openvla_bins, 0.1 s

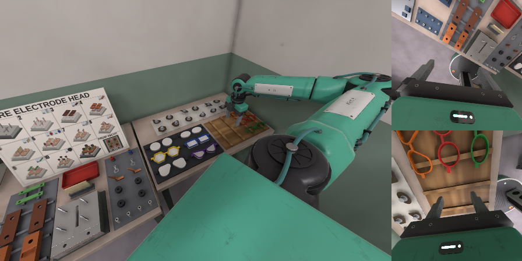R 198 -58 775, 0 70 71, 49 62 -61, 68. L -485 199 212, 0 70 71, 65 -54 53, 110. Base. Head -49 45. Camera 582, 0 -70 -71

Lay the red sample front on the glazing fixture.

145 121 135 128 128 128 157 128 128 128 128 128 128 255 128 128 128 128 128
